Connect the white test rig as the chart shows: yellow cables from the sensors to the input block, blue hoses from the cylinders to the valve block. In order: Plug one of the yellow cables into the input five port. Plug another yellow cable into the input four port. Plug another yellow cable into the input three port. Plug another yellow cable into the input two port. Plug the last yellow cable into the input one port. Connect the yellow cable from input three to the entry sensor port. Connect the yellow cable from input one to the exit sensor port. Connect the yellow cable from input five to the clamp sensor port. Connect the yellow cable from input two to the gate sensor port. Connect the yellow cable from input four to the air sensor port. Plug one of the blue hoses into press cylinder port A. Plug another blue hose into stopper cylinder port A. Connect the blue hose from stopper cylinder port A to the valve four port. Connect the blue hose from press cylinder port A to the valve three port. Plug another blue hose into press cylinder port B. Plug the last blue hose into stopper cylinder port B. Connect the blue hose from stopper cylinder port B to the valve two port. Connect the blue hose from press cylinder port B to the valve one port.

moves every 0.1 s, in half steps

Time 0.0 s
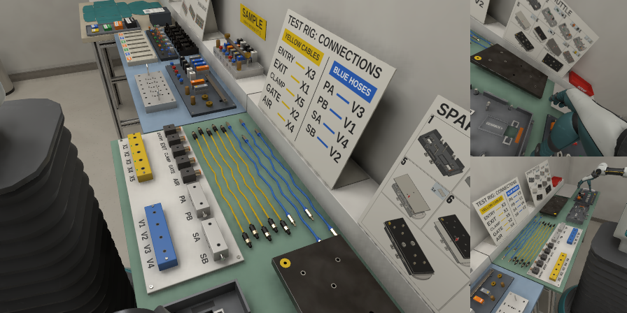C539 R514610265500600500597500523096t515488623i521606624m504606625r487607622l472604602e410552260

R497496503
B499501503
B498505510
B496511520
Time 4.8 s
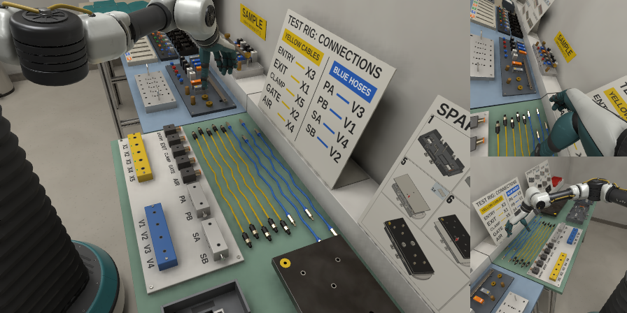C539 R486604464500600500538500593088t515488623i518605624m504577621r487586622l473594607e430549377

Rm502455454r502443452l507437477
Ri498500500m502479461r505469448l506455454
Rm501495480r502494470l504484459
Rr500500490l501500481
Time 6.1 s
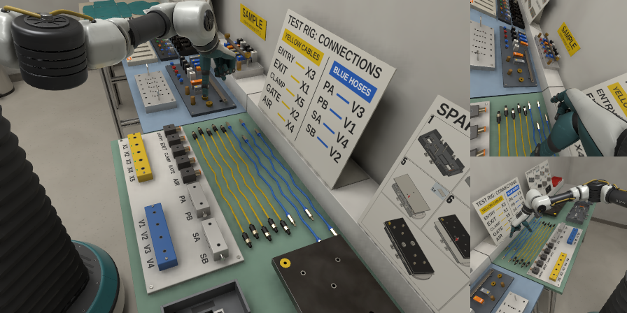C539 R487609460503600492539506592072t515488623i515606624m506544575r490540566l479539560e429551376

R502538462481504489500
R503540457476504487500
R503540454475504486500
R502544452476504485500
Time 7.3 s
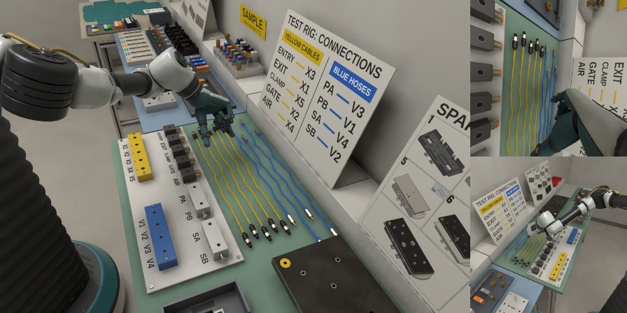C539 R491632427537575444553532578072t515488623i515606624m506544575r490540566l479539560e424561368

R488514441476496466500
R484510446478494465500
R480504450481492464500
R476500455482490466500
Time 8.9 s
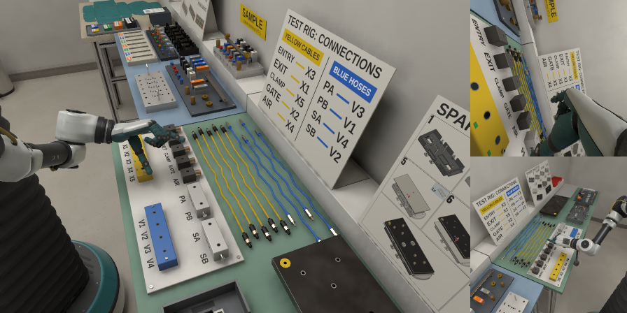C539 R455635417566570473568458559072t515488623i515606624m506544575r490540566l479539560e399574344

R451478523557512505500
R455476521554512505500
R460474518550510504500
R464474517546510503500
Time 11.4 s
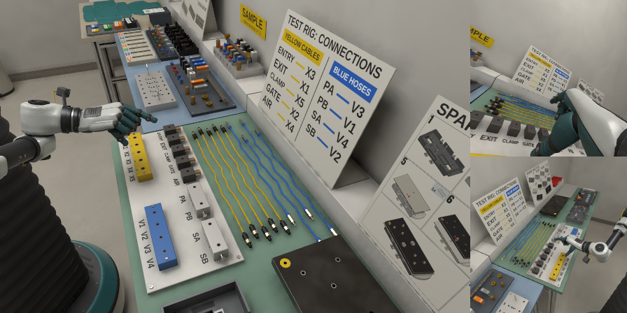C539 R439625427559578522579439503062t515494625i515599625m506544575r490540566l479539560e385580339

R560534568488500529500t500513501i500487500
R572542579484498536500t500509496i500489492
R578548587484496542500t500509492i500489487
R582548588485492545500t500510486i501489484
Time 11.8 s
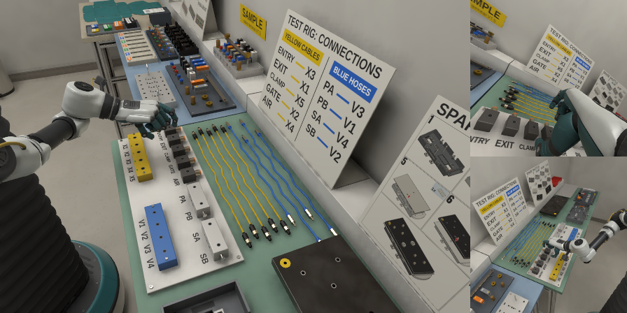C539 R453635442538592515592461509040t515508619i516582615m506544575r490540566l479539560e394588352

R585550588488490548500t501510485i501490489
R585548585492486549500t501512489i501490495
R578546578496486547500t501512495i501490499
R568540568500486543500t501510498
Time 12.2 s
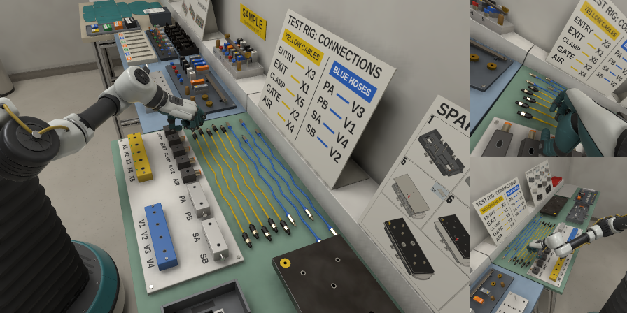C539 R468645457506599511598492519018t517523607i517569608m506544574r490540566l479539560e403595372

R558534556504488535500t501509500i501495500
R545526542506490527500t500502501i500499500
R530516529505494518500t500501498i501493497m500500498r500500499l500500499
R517510520505496512500t500499500i500498500m500500499r499500500l500500499
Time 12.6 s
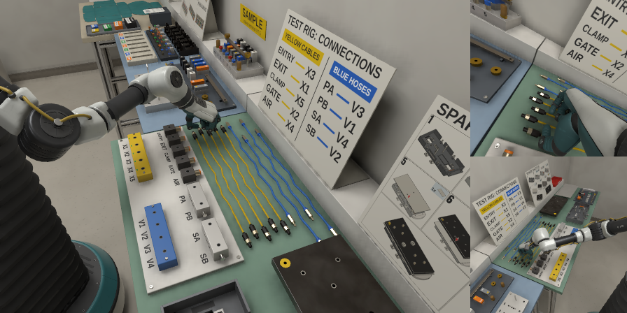C539 R475650466487598515596509525011t517527606i518563606m506543573r490540565l479539559e407597387

R506504511t500502500m500500501l499500500
Rt501506498i501495498m500500501r500500499l500500499
Rt502515494i503485493m500500497r500500497l501500498
R498496499t500502499i500498499m500501500r501500500l501500500
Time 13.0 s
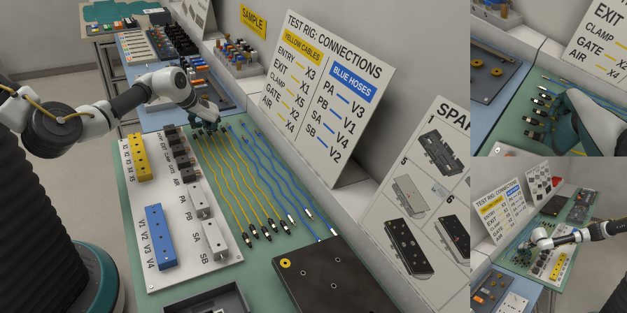C539 R476650466486598516596510526000t518537603i520554603m506543572r490540564l479539558e407597389

Rt499496502i498507503m500500501r500500502
Rt499492504r500500502
Rt500496502i499505502l500500501
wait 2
R497496497
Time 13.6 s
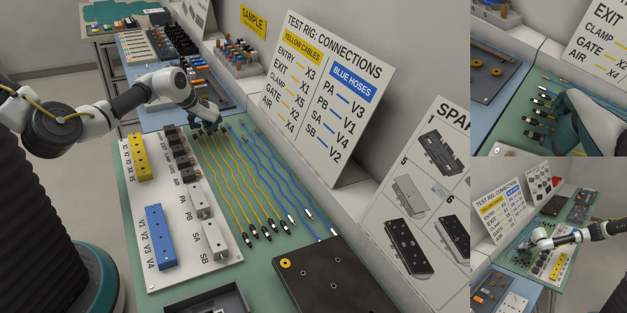C539 R476650466486598516596510525009t518530606i518564607m506543574r490540566l479539560e407597389

hold
hold
hold
R500502527504496490500
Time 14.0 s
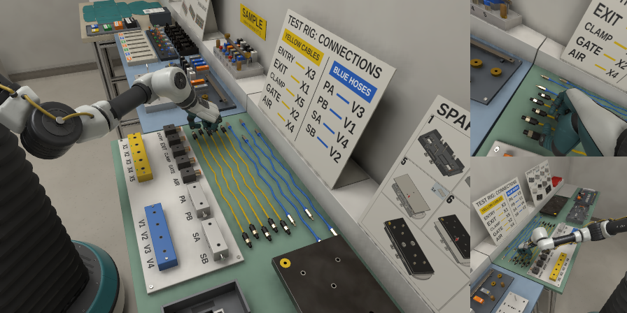C539 R476650466486598516596510525009t518530606i518564607m506543574r490540566l479539560e407597389

R504508554504492477500
R503514569505490470500
R505514571504488469500
R505514571505488470500
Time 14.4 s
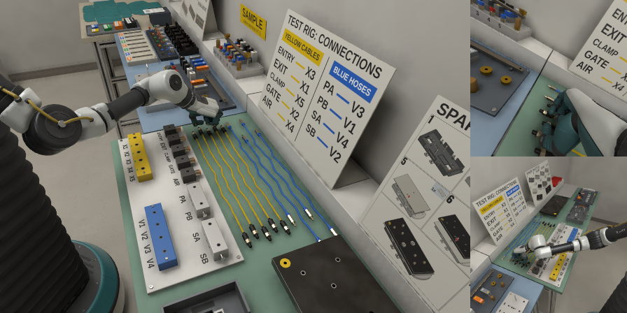C539 R478653477501598518595493532009t518530606i518564607m506543574r490540566l479539560e400604400

R504514565505490470500
R503518540504494480500
R501522511
R506516481
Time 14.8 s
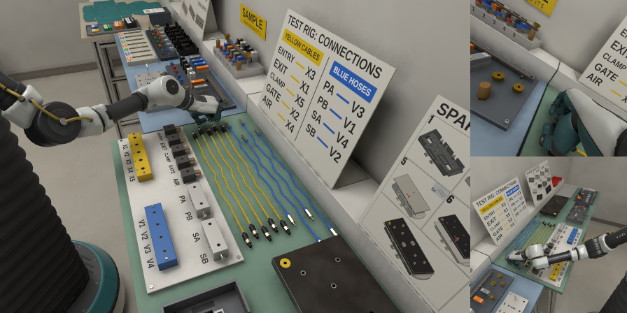C539 R479657486513597521591480536009t518530606i518564607m506543574r490540566l479539560e396607408

R510508464
R515500455
R515496455
R514496457
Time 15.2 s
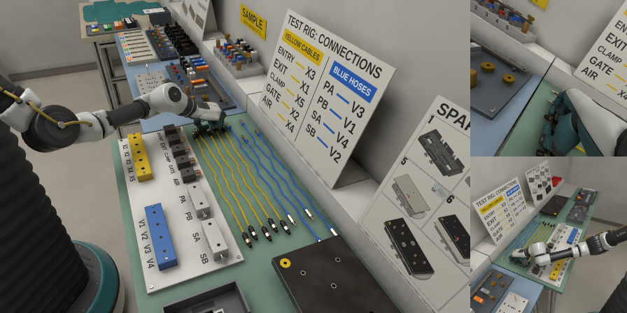C539 R482658479513597521591480536009t518530606i518564607m506543574r490540566l479539560e398606402

R514496457
R516496458
R514494459
R507490477
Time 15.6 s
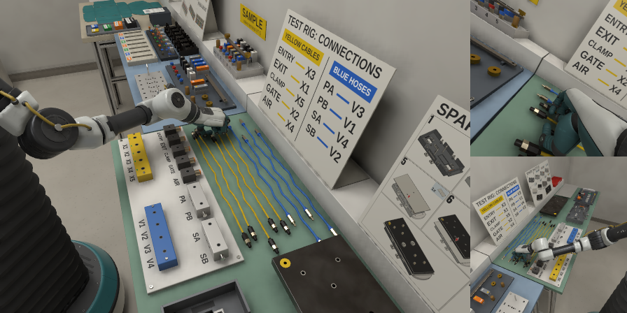C539 R485658471513597521591480536009t518530606i518564607m506543574r490540566l479539560e400604395

R498482490
R483478498499504507500
R470478495498508514500
R463478491496510520500
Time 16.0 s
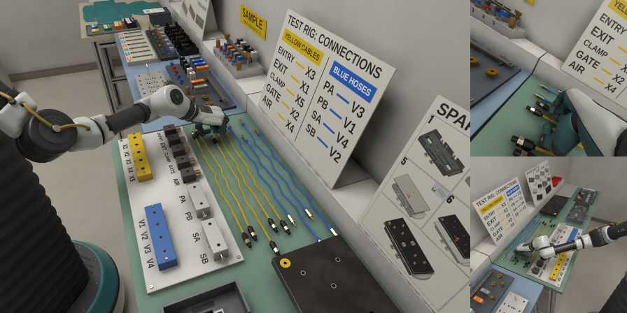C539 R483655469510597520593484533009t518530606i518564607m506543574r490540566l479539560e401602391

R458480490497512521500
R457486492496512523500
R454496492496514526500
R453500493496514526500
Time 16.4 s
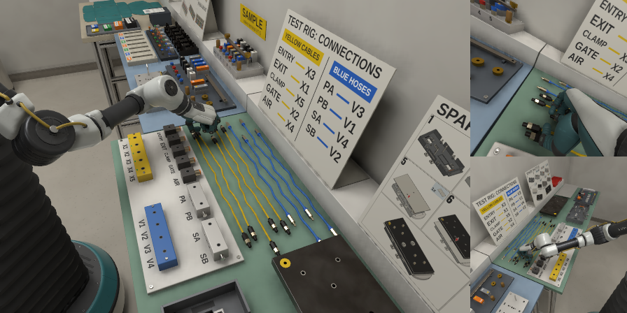C539 R475653467496598518597499526009t518530606i518564607m506543574r490540566l479539560e402601387

R454502492497512524500
R468506494498508517500
R484512497
R496516502
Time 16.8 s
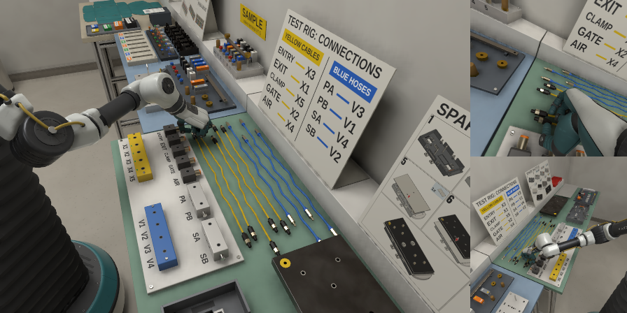C539 R468655465486597517597511519009t518530606i518564607m506543574r490540566l479539560e402601386

R499516502
R499512502
R500508500
R503504503
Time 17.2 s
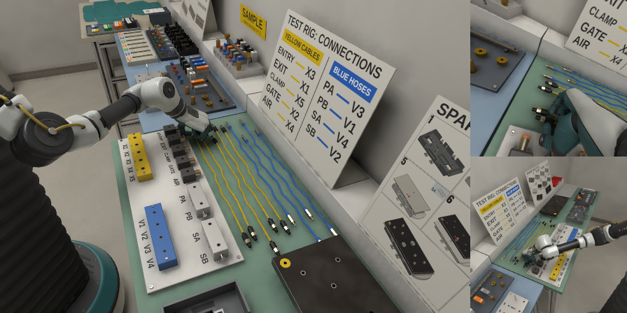C539 R468658466486597517597511520008t518530606i518563607m506543574r490540566l479539560e401602388

R507504504
R510502506i500501502
R513502506
R510502506i499502503
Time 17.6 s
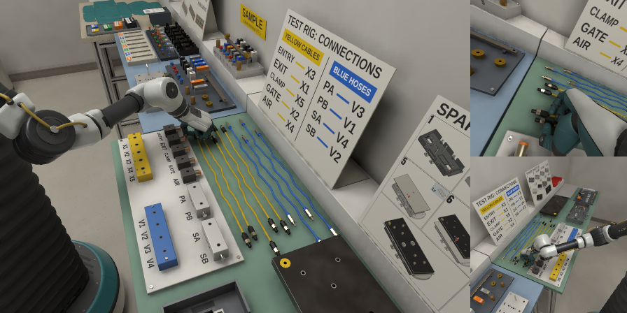C539 R471658467486597517597511520008t518530606i518563607m506543574r490540566l479539560e402602390

R507504504
R503504503
R499508502
Ri500500499
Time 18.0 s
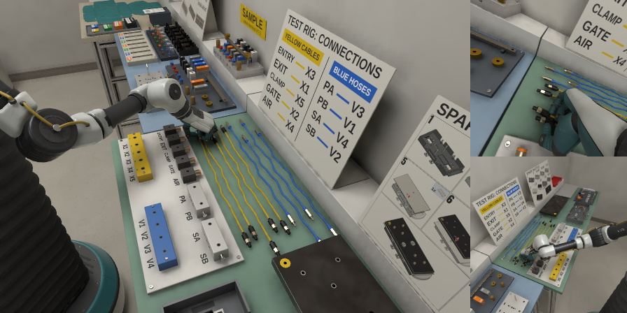C539 R472659467486597517597511520009t518530606i517565609m506543574r490540566l479539560e401603392

R497502500
hold
Ri500499500
hold
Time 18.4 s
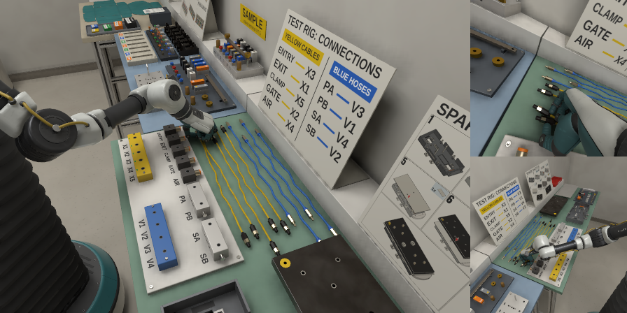C539 R472660467486597517597511520009t518529606i517565608m506543574r490540566l479539560e401603392

Rt500502499i500498499
R497500500t500509497i501492497m500500498r500500498l500500498
R496500502t501517493i503485492m500500497r500500497
Rt502523488i504480488m500500497r500500497l501500497
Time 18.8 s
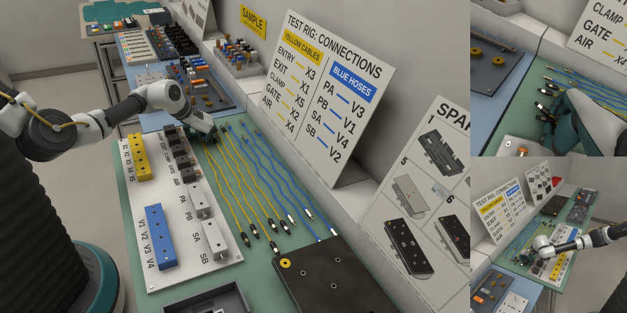C539 R472660467486597517597511520006t518532606i518562607m506543572r490540564l478539558e401603392

Rt503522488m500500497r500500497l501501497
Ri503485492m500500497r500500497
Rt502517490i502485492m500500497r500500497l501501498
Rt501515492i502486493m500500497r500500497l500500498
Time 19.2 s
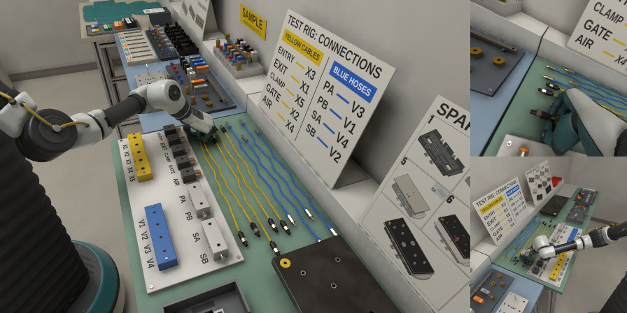C539 R471660467486597517597511520000t519537605i519560606m506543568r490540561l479540555e401603392

R499498502t501517489i503483490m500500497l500500498
R499492502t501519488i502480488m500500497r500501497l500500498
R499486502t502519487i501480487m500500497l500501498
R499476502t502516490i502482489m500501498l500501498
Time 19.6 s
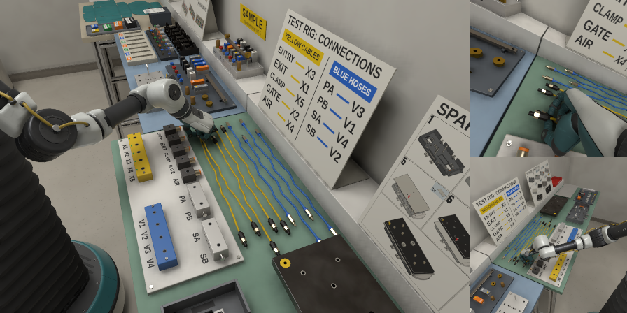C539 R471659467486597517597511520000t518538606i519560608m506543564r490541557l479540552e401603392

R499468502t501512493i502486492m500501498r500501498l500501498
R497464500t501508496i501490495m500501498
R497464500t501508495m500501499r499501499l500501499
R497470500r499502500
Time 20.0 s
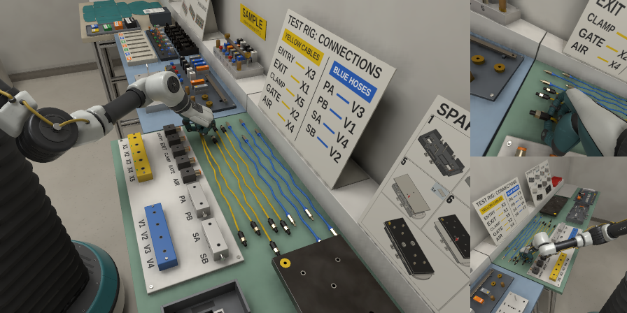C539 R471654467486597517597511520000t518537606i518560608m506545562r490542556l478542550e403601390

R499478502
hold
hold
hold
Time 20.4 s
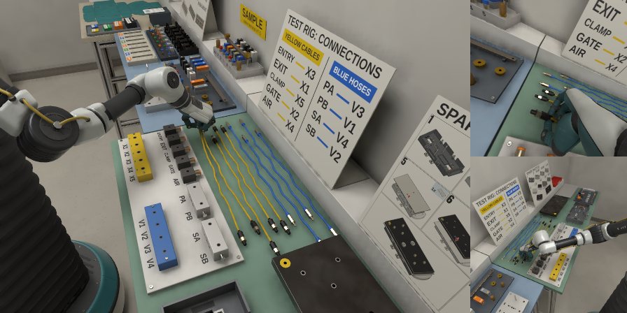C539 R471651467486597517597511520001t518537606i518560608m506545562r490543556l478542550e404600389

hold
hold
hold
hold
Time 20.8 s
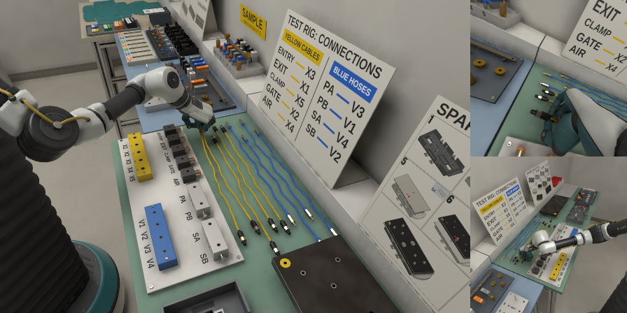C539 R472651467486597517597511520000t518537606i518560608m506545562r490543556l478542550e404600389

R497508500
R498520499498500499500
R498530499
R497528500
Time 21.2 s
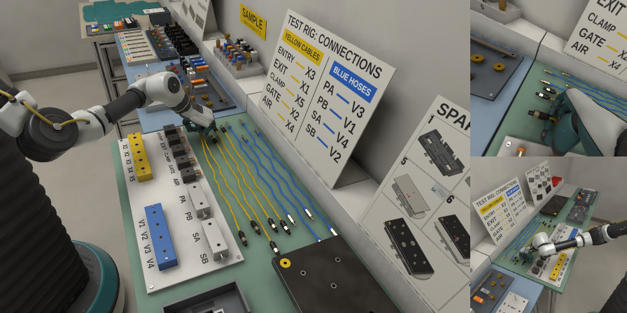C539 R472656467486598517597511520000t518537606i518560608m506545562r490543556l478542550e403601391

R496526499
R497518500
hold
hold
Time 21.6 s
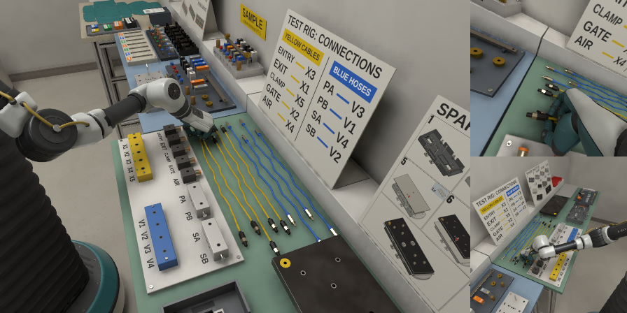C539 R471659467486598517597511520001t518537606i518560608m506545562r490543556l478542550e401603392

R498496499
hold
hold
Ri502490495m500500501l500500501
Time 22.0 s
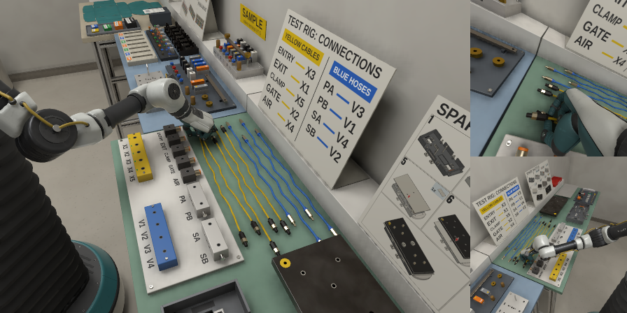C539 R471659467486598517597511520001t518537606i518560608m506545562r490543556l478542550e401603392

Rt500506497i501493496m500499503r500499502l501499502
Rt499499500i500499499m500499506r500498505l501498505
Rt499494501i499504500m500499510r501496507l501497506
Rt500493502i500505500m500499509r500498507l501498506
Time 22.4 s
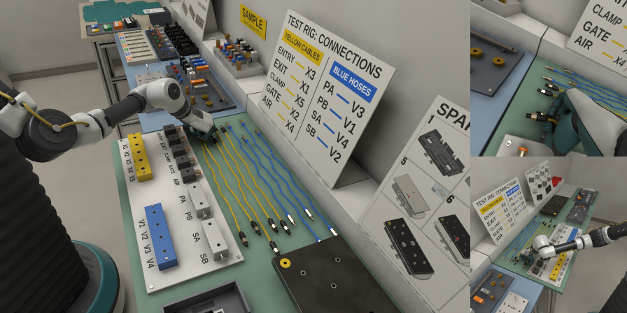C539 R471659467486598517597511520004t517533606i518562608m506543571r490540562l479539556e401603392

Rt500494500i499504500m500500505l500499504
Rt500498500i500501500m500500502r500500502l500500502
R499492502r500500502l500500501
R499486502t500501500r500500501
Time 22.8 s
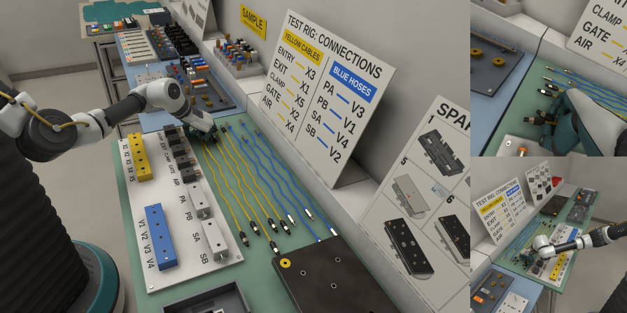C539 R472659467486598517597510520009t517529607i518564608m506543574r490540566l479539559e401603392

R499476502
R497472500
R497478500
R497488500
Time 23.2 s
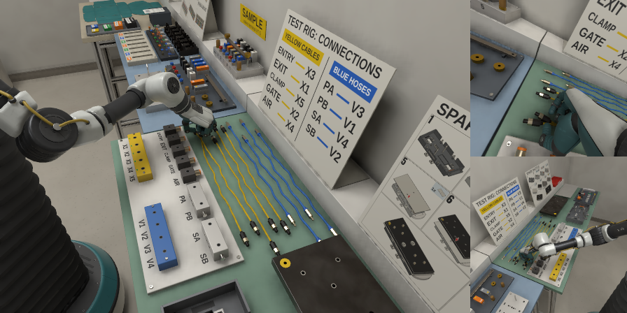C539 R472655467486598517598510520008t517530607i518564608m506543574r490540566l479539559e403601391

hold
hold
hold
R499486502503488500500
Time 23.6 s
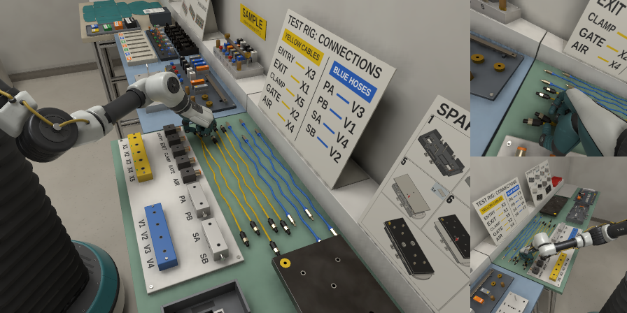C539 R471655467486598517597511520008t517530607i518564608m506543574r490540566l479539559e403601390

R500478503504478501500
R502474504506476502500
R502478504506480502500
R499484504504484501500
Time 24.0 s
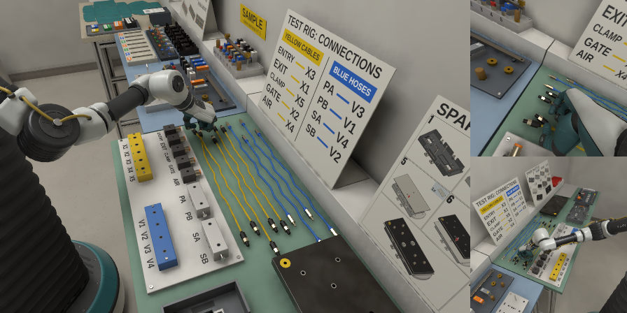C539 R472651468482597518593511535008t517530607i518564608m506543574r490540566l479539559e407597387

R497488503504488501500
hold
R499494502
hold
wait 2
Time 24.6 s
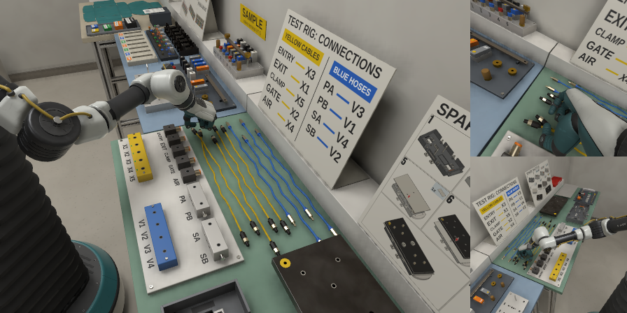C539 R472650468481596519592510538008t517530607i518564608m506543574r490540566l479539559e408596385

R489504506496494499500
R481510513493488496500
R477514517491484495500
R481514515491484495500
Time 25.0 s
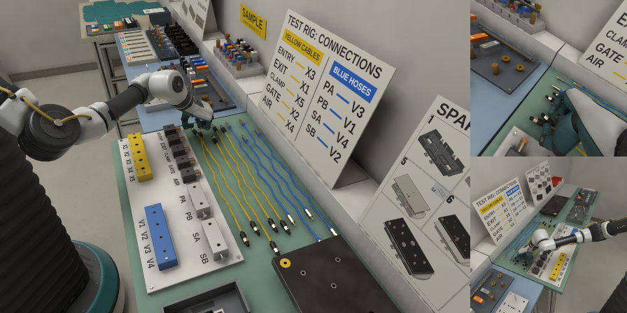C539 R469653470482598513589510545008t517530607i518564608m506543574r490540566l479539559e406598388

R485520511
R492526506
R494526500498500499500
R497520500
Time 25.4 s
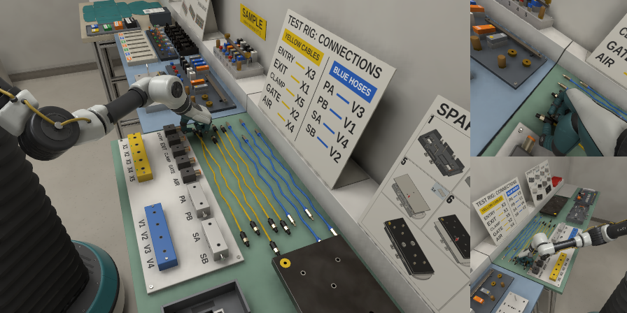C539 R468657471483598510588510547008t517530607i518563607m506543574r490540566l479539559e403601392

R500510503
R503506503
R506504502i499502502
R506504502i499503503
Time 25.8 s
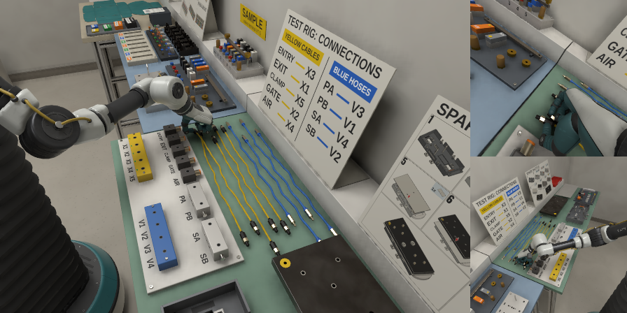C539 R469658472484598510588510547007t517530607i518562606m506543574r490540566l479539559e403602394

R506504502
R503504503
R498508499i499503503
R494512498i499504503
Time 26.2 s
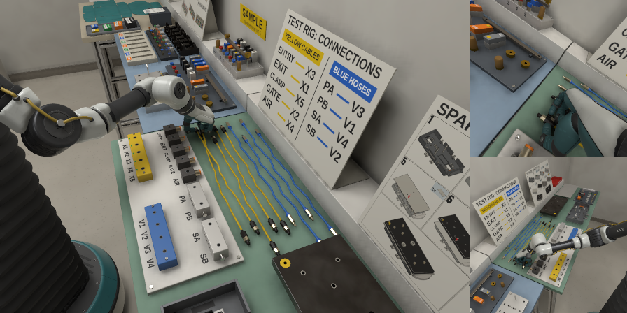C539 R470658473484598511587509548008t518530607i518563607m506543574r490540566l479539559e403602395

R495512496i499504503
hold
Ri499505504
hold
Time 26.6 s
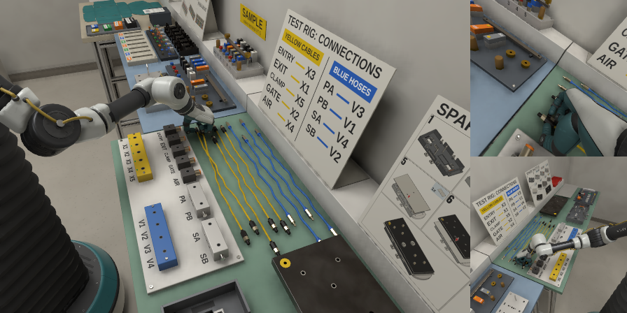C539 R470658473484598511588509548008t518530607i518563606m506543574r490540566l479539559e403602395

Ri498505505
Ri499499504
Ri500497502
R495512493i500497502
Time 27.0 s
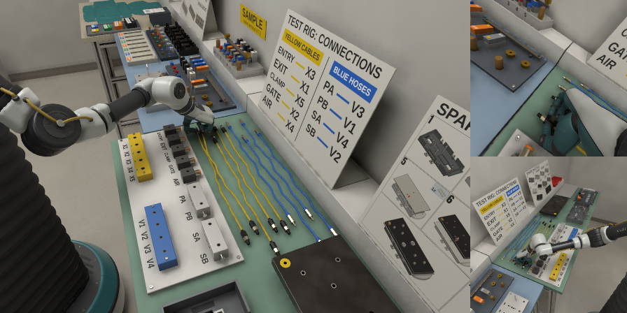C539 R470658473484598511588509548008t518529607i518560606m506543574r490540566l479539559e403602395

Ri500496501
hold
R497510492i500497502
hold
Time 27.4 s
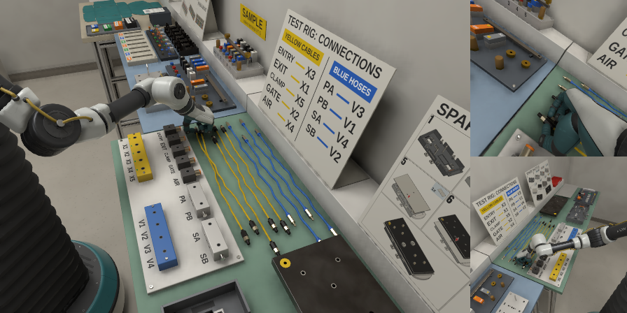C539 R470658473484598511587509548006t518529608i519557606m506543574r490540566l479539559e403602395

Ri500497502
Ri500497502
R497506495
R497498495i500497502
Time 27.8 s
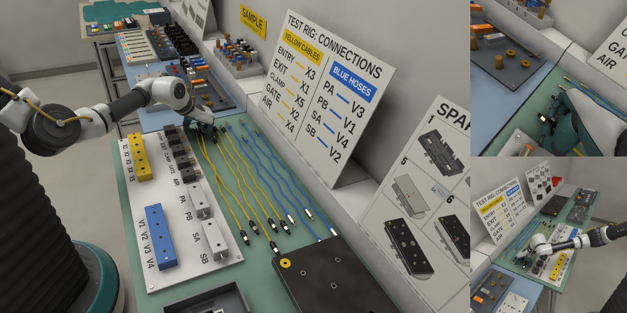C539 R470658473484598511587509548005t518528608i519554606m506543574r490540566l479539559e403602395

R497488495t500505497i500500501
R495476496t501514493i502492495m500500498r500501498l500501499
R496466499t502520489i504485488m500500497r500500497l501500497
R497462500t501515492i502485489m500500497r500500497l501501497
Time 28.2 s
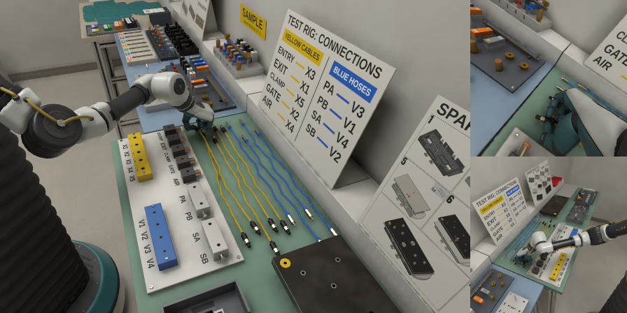C539 R470654472483598510588510547002t518532607i520556608m506543572r490540564l479539557e404601393

R497470500t501509495i500489492m500500497r500500497
R497480500m500500497r500500497l501501498
Ri502490494m500500497r500500497l500500498
Rm500500497r500500497l500500498
